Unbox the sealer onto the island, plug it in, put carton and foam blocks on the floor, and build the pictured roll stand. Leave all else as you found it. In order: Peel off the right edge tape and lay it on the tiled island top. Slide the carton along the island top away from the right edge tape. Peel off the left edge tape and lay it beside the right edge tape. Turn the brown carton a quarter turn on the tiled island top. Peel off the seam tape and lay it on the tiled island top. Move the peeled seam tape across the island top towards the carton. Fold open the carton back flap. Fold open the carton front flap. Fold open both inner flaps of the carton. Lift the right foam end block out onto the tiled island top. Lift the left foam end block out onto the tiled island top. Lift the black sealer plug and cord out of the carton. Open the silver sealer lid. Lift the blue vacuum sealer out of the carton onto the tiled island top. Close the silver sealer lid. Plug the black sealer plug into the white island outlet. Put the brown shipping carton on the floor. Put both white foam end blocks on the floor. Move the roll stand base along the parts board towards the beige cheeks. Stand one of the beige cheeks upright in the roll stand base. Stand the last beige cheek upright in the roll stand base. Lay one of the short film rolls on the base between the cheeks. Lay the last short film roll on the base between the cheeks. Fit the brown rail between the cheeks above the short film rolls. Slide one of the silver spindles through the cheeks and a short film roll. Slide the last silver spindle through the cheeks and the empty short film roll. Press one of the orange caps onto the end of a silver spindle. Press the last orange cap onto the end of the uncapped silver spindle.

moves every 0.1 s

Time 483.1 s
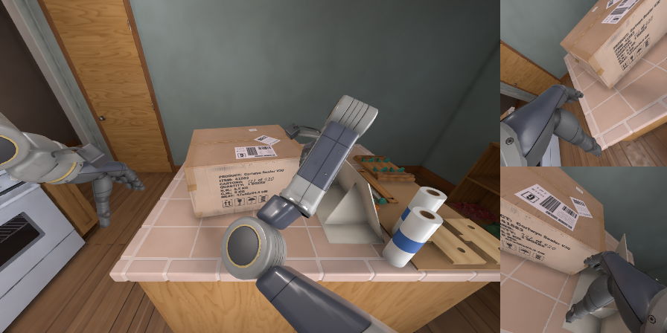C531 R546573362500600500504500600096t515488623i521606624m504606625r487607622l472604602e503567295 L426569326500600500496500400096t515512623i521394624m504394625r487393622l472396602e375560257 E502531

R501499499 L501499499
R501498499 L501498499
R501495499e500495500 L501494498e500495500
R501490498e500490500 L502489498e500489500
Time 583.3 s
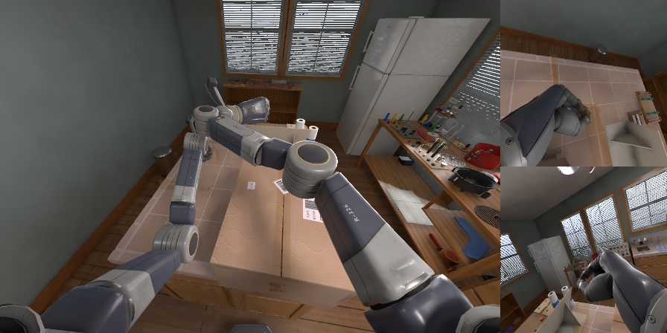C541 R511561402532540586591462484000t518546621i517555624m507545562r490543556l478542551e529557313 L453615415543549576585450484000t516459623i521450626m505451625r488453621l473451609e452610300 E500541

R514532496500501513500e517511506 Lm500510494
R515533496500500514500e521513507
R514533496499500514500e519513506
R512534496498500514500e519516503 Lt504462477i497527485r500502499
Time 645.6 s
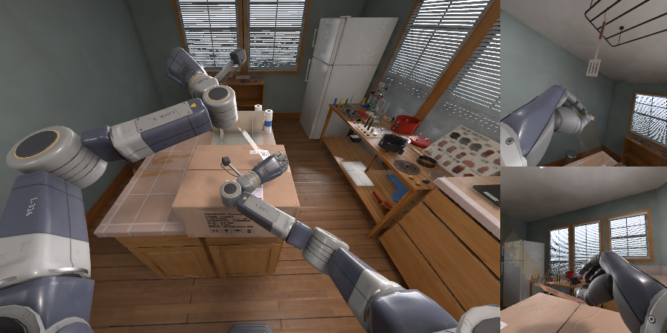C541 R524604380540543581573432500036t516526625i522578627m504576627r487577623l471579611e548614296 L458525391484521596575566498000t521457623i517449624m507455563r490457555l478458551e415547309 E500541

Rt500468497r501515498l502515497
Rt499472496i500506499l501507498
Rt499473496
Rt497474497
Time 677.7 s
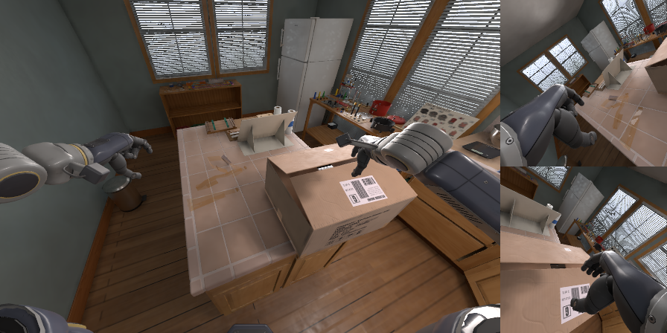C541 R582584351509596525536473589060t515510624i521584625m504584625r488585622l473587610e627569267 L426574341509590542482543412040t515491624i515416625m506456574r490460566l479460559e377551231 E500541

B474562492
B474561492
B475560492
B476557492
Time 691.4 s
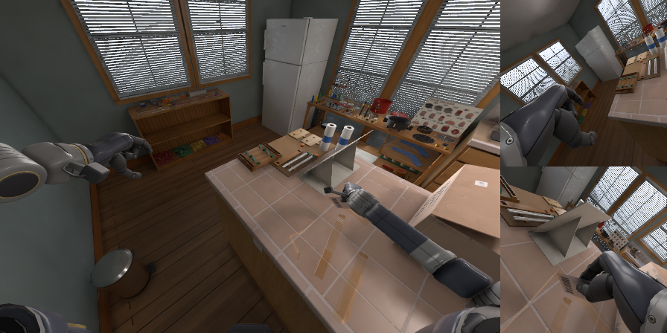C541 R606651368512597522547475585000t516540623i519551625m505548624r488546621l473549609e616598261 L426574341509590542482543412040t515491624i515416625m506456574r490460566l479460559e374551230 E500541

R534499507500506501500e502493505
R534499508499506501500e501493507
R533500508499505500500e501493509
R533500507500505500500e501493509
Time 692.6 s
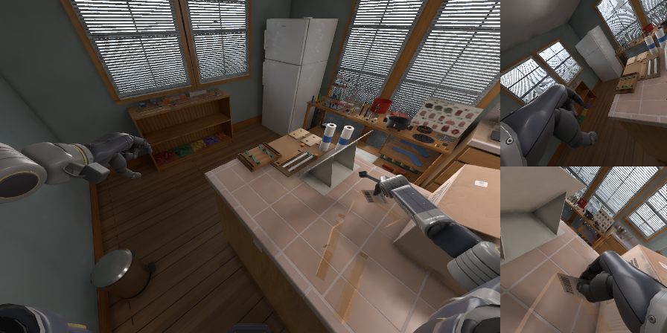C541 R649653379514598515567480572000t515541623i518551625m505549624r488546621l473549609e614589275 L426574341509590542482543412040t515491624i515416625m506456574r490460566l479460559e374551230 E500541

R509516501i501482492r499500500
R504517499
R501516499
R500515499
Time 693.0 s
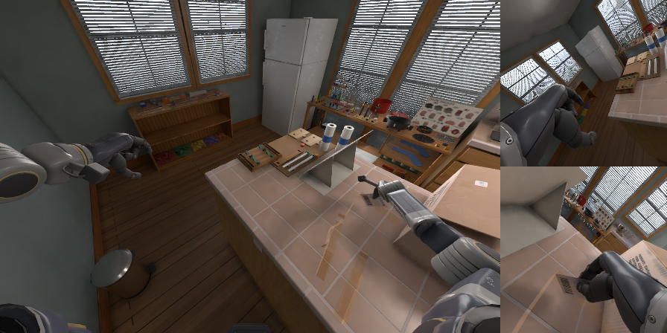C541 R652661379514598515568480571000t515541623i520551626m505549625r487547622l473549609e611592279 L426574341509590542482543412040t515491624i515416625m506456574r490460566l479460559e374551230 E500541

R499515499t500524488i499483492r501499499
R499513499
R499507499
R500502498t500524489i498485493m500494497r501497499
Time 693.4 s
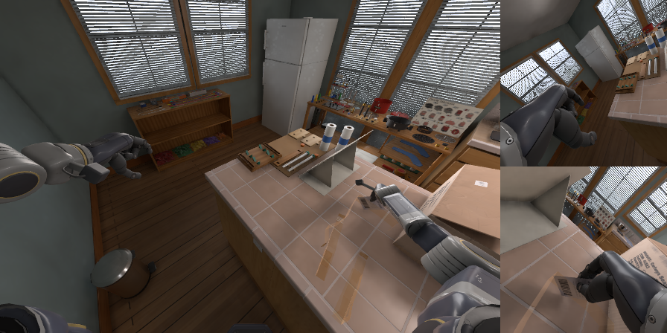C541 R652666379514598515568479571000t515540623i522550625m505549625r487548622l473549609e608595281 L426574341509590542482543412040t515491624i515416625m506456574r490460566l479460559e374551230 E500541

hold
Ri499483492
Ri502480490
Ri501481491
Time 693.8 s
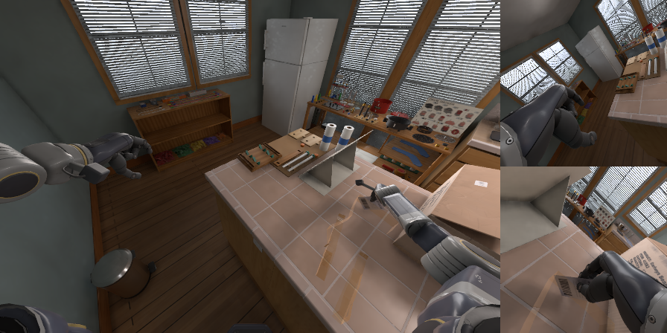C541 R652666379514598515568479571000t515540623i522550625m504549625r487547622l473549609e608595281 L426574341509590542482543412040t515491624i515416625m506456574r490460566l479460559e374551230 E500541

Ri498485493
hold
Ri499484492
R499500499
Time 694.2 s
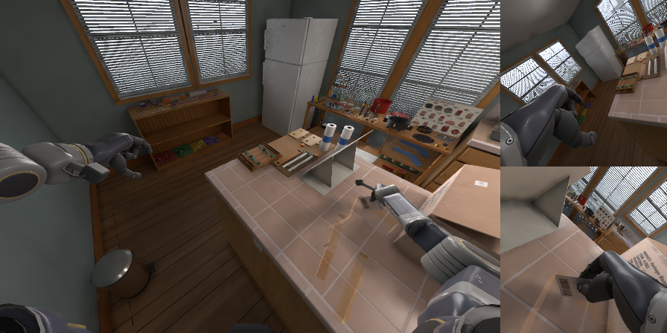C541 R652666379514598515568479571000t515541623i520551625m504549625r487547622l473549609e608595281 L426574341509590542482543412040t515491624i515416625m506456574r490460566l479460559e374551230 E500541

hold
R499499499
hold
hold
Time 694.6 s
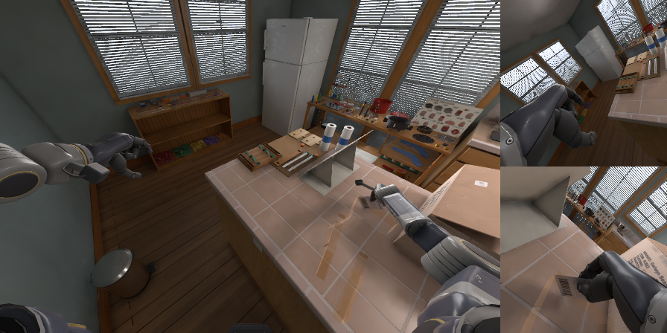C541 R651666380514598515568479571000t515541623i521551625m504549625r487547622l473549609e608595281 L426574341509590542482543412040t515491624i515416625m506456574r490460566l479460559e374551230 E500541

Rt500522490i499484493
Rt500511496i499492497m500497499r500499499
Rt500499500i501500500m500501500r500501500
Rt501498500i503501500m500502500r500502500l500502500
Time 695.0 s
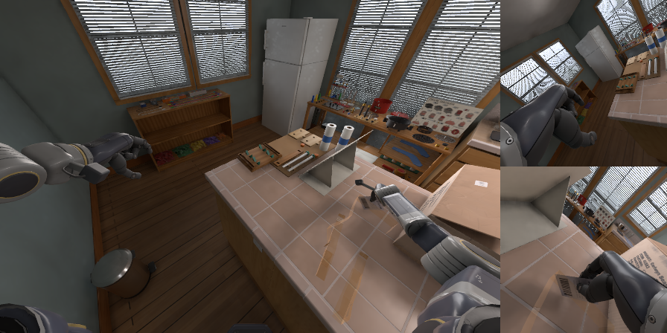C541 R651666380514598515568479571000t515539624i520553626m504550625r487548622l473549609e608595281 L426574341509590542482543412040t515491624i515416625m506456574r490460566l479460559e374551230 E500541

Rt500497500i501502500m500503500r500503500l500504500
Rt500497500i501503500m500504500r500504500l500505500
Rt500491500i500510499m500511500r500509500l499514500
Rt500483501i500518500m500516500r500518500l499519500
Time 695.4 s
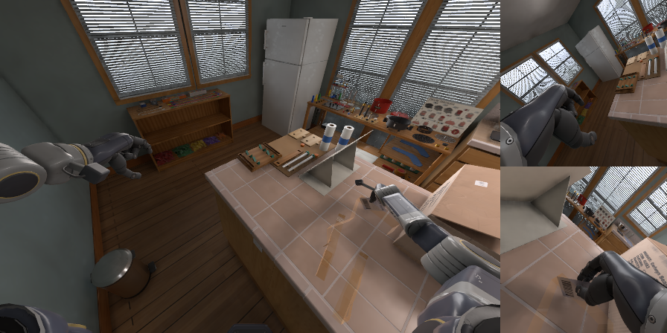C541 R651666380514598515568479571012t515532624i521560625m504559625r487555622l473560609e608595281 L426574341509590542482543412040t515491624i515416625m506456574r490460566l479460559e374551230 E500541

Rt500484501i500518500m500518500r500521500l499516501
Rt500490500l500512500
Ri500504500r500508500
Rt500499500
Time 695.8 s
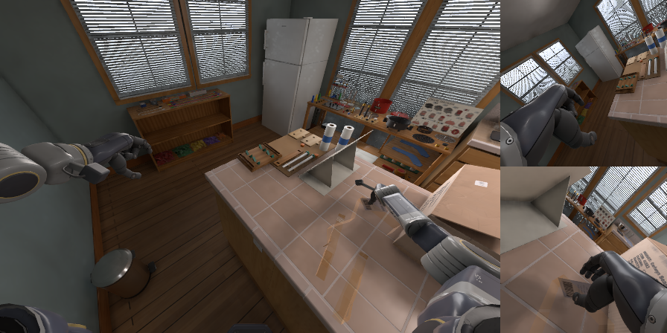C541 R651666380514598515568479571040t515519624i521574625m504574625r487575622l472576609e608595281 L426574341509590542482543412040t515491624i515416625m506456574r490460566l479460559e374551230 E500541

hold
Rl500501500
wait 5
R499495498
R498488497
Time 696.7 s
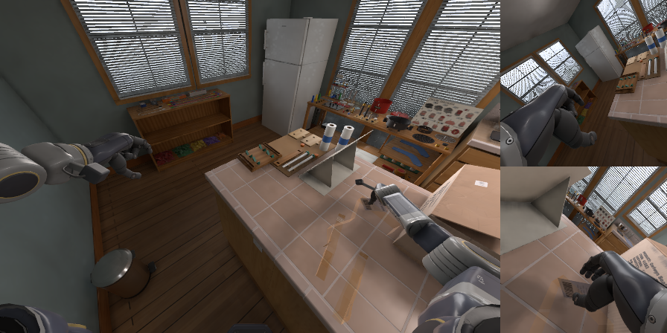C541 R651666379514598515568479571040t515519624i521574625m504574625r487575622l472577609e608595280 L426574341509590542482543412040t515491624i515416625m506456574r490460566l479460559e374551230 E500541

R497480495e511491492
R496475494e513488491
R494472494
R492472493500499500500t500499500i500501500m500501500r500501500l500501500
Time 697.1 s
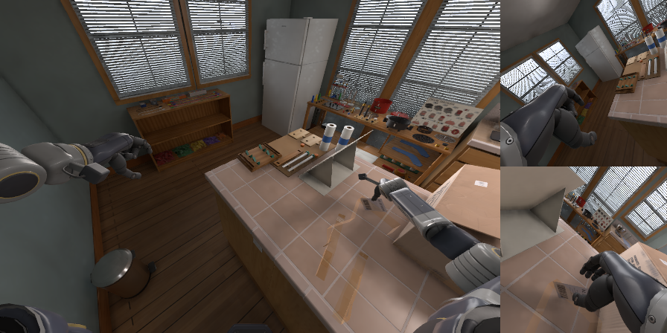C541 R649656378514598515568479571040t515519624i521574625m504574625r487575622l472577609e614590275 L426574341509590542482543412040t515491624i515416625m506456574r490460566l479460559e374551230 E500541

R486469490501496500500t500491500i500509500m500510500r500509500l500509500
R477465486502492499500t500490500i500510500r500510500l501507500
R471463483503489499500m500507500l500505500e516488469
R467464481503488499500l500503500e514487469
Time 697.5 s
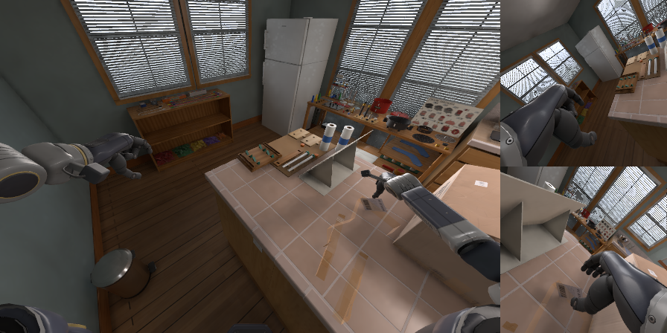C541 R638639372513597521558475578059t515510624i521584626m504584625r487585622l473585609e620586263 L426574341509590542482543412040t515491624i515416625m506456574r490460566l479460559e374551230 E500541

R465466480503487500500e511488471
R464466481503486500500e509488473
R464466481503486499500e508486475
R464466481503487499500e507484477
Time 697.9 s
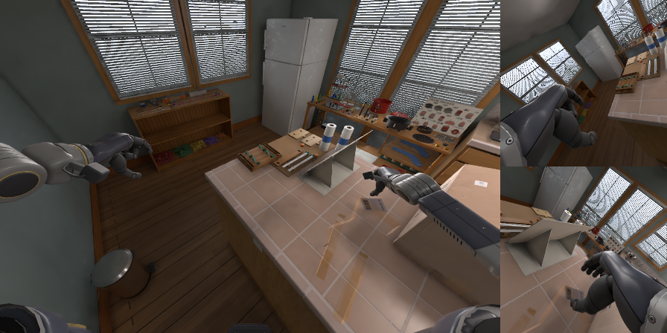C541 R625625365511596527542471586060t515509624i521584625m504584625r487585622l473587609e625581251 L426574341509590542482543412040t515491624i515416625m506456574r490460566l479460559e374551230 E500541

R465466481503487500500
R465465481503486500500
R465465481503486500500
R465465481503487500500e503478483
